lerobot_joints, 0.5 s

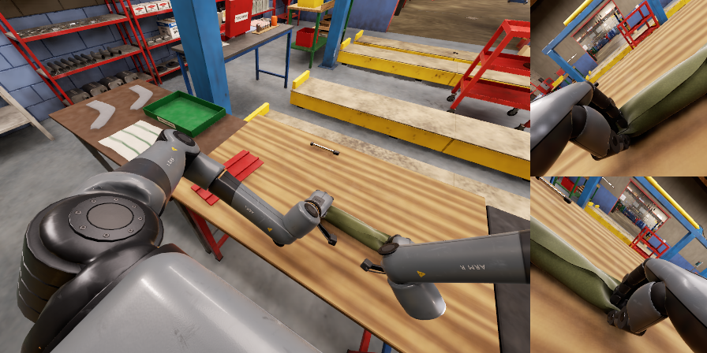R joints 102 42 -137 121 -165 65 -34, 489 -171 20, 27 -1 -96, 96 -8 27, 9, tips 17 34 124, 25 59 125, 6 59 125, -14 58 121. L joints 54 51 -98 113 -8 -66 109, 518 55 20, 27 -2 -96, -96 9 -27, 9, tips 17 -33 123, 25 -59 125, 6 -59 125, -13 -40 67. Torso joints 751. Base. Camera 114 41 622, 56 34 -76, 52 -85 0
{"right_j1.pos": 101.9, "right_j2.pos": 41.6, "right_j3.pos": -136.9, "right_j4.pos": 120.6, "right_j5.pos": -165.3, "right_j6.pos": 65.4, "right_j7.pos": -33.5, "right_grip.pos": 9, "right_thumb_x.pos": 16.7, "right_thumb_y.pos": 33.9, "right_thumb_z.pos": 123.6, "right_index_x.pos": 24.6, "right_index_y.pos": 59.4, "right_index_z.pos": 124.7, "right_middle_x.pos": 5.6, "right_middle_y.pos": 58.8, "right_middle_z.pos": 124.7, "right_ring_x.pos": -13.6, "right_ring_y.pos": 58.5, "right_ring_z.pos": 121.0, "left_j1.pos": 53.6, "left_j2.pos": 50.6, "left_j3.pos": -97.9, "left_j4.pos": 113.5, "left_j5.pos": -7.7, "left_j6.pos": -66.4, "left_j7.pos": 109.0, "left_grip.pos": 9, "left_thumb_x.pos": 16.9, "left_thumb_y.pos": -33.3, "left_thumb_z.pos": 123.3, "left_index_x.pos": 24.5, "left_index_y.pos": -58.7, "left_index_z.pos": 124.7, "left_middle_x.pos": 5.6, "left_middle_y.pos": -58.9, "left_middle_z.pos": 124.6, "left_ring_x.pos": -13.1, "left_ring_y.pos": -40.2, "left_ring_z.pos": 66.6, "t1.pos": 750.6, "forward.pos": 0.0, "left.pos": 0.0, "turn_left.pos": 0.0}

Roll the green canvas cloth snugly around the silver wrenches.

{"right_j1.pos": 104.0, "right_j2.pos": 33.0, "right_j3.pos": -141.4, "right_j4.pos": 118.8, "right_j5.pos": -165.0, "right_j6.pos": 69.3, "right_j7.pos": -24.9, "right_grip.pos": 1, "right_thumb_x.pos": 16.8, "right_thumb_y.pos": 42.2, "right_thumb_z.pos": 123.0, "right_index_x.pos": 23.3, "right_index_y.pos": 48.8, "right_index_z.pos": 124.3, "right_middle_x.pos": 5.6, "right_middle_y.pos": 49.0, "right_middle_z.pos": 124.2, "right_ring_x.pos": -13.2, "right_ring_y.pos": 48.8, "right_ring_z.pos": 121.1, "left_j1.pos": 52.5, "left_j2.pos": 49.7, "left_j3.pos": -98.2, "left_j4.pos": 111.4, "left_j5.pos": -12.6, "left_j6.pos": -66.8, "left_j7.pos": 110.9, "left_grip.pos": 0, "left_thumb_x.pos": 16.7, "left_thumb_y.pos": -39.6, "left_thumb_z.pos": 123.7, "left_index_x.pos": 23.2, "left_index_y.pos": -48.1, "left_index_z.pos": 124.4, "left_middle_x.pos": 5.6, "left_middle_y.pos": -49.3, "left_middle_z.pos": 125.2, "left_ring_x.pos": -13.1, "left_ring_y.pos": -40.2, "left_ring_z.pos": 66.7, "t1.pos": 750.4, "forward.pos": 0.2, "left.pos": 0.0, "turn_left.pos": 0.0}
